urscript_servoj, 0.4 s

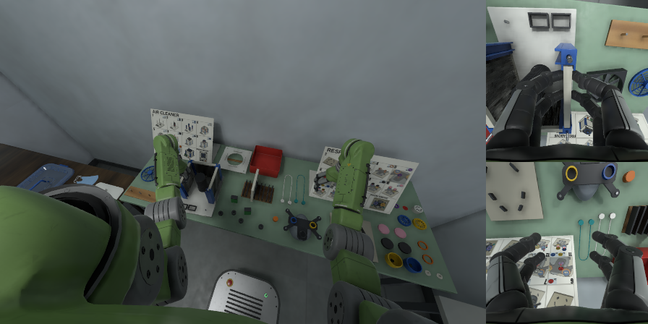R joints 6 16 35 59 125 141 29, 578 -246 210, 0 0 -100, 0 100 0, 78, tips 18 -47 146, 18 47 147, -18 47 147, -18 -47 147. L joints 33 1 56 39 140 117 22, 479 454 147, 0 1 -100, -7 100 1, 6, tips 19 12 146, 18 -11 146, -18 -10 146, -18 12 146. Torso joints 847. Base. Head 16 52. Camera 107 22 887, 59 17 -79, 27 -96 0
servoj([0.0986, 0.2736, 0.6165, 1.0249, 2.1807, 2.4694, 0.5113]) # right
rq_move(97) # right
set_thumb([0.018, -0.047, 0.146]) # right
set_index([0.018, 0.047, 0.147]) # right
set_middle([-0.018, 0.047, 0.147]) # right
set_ring([-0.018, -0.047, 0.147]) # right
servoj([0.5684, 0.0104, 0.9793, 0.6873, 2.4428, 2.0488, 0.3873]) # left
rq_move(243) # left
set_thumb([0.019, 0.012, 0.146]) # left
set_index([0.018, -0.011, 0.146]) # left
set_middle([-0.018, -0.010, 0.146]) # left
set_ring([-0.018, 0.012, 0.146]) # left
set_torso([0.847])
set_base([0.000, 0.000, 0.0000])
set_head([0.2774, 0.9013])

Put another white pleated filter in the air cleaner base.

servoj([0.0982, 0.2752, 0.6151, 1.0238, 2.1811, 2.4686, 0.5121]) # right
set_index([0.018, 0.047, 0.146]) # right
set_middle([-0.018, 0.047, 0.146]) # right
set_ring([-0.018, -0.047, 0.146]) # right
servoj([0.5690, 0.0147, 0.9732, 0.6854, 2.4459, 2.0434, 0.3899]) # left
rq_move(236) # left
set_thumb([0.019, 0.014, 0.146]) # left
set_index([0.018, -0.012, 0.146]) # left
set_middle([-0.018, -0.011, 0.146]) # left
set_ring([-0.018, 0.014, 0.146]) # left
set_base([0.000, 0.000, -0.0003])
set_head([0.2746, 0.9013])
